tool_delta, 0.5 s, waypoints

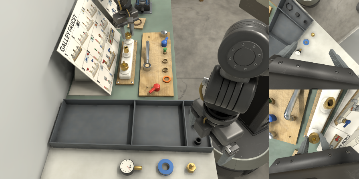R -80 672 878, 0 100 0, -86 0 -50, 35. L 147 522 242, 0 100 0, 43 0 -90, 110. Camera 761, -5 78 62, 100 7 0

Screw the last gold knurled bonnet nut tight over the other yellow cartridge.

R500500504499500501494 L499500499
